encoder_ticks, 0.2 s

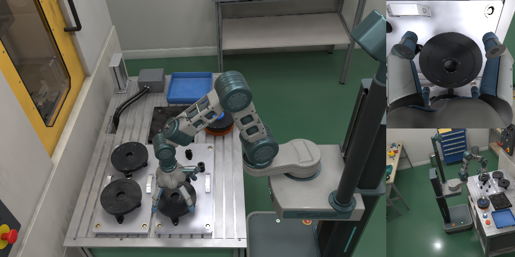R joints -12 -4 12 121 0 47 -30, 531 122 86, 0 0 -100, 70 72 0, 160, tips 0 -99 154, 97 0 155, 0 97 155, -98 0 154. Torso joints 590. Base. Camera 304 899 1203, 11 -70 -70, -99 -7 -9
1912,2005,2182,3429,2046,2584,1706,160,0,-99,154,97,0,155,0,97,155,-98,0,154,590,0,0,2048

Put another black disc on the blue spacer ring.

1912,2004,2200,3438,2046,2555,1707,160,0,-100,155,98,0,155,0,98,155,-99,0,155,590,0,0,2048
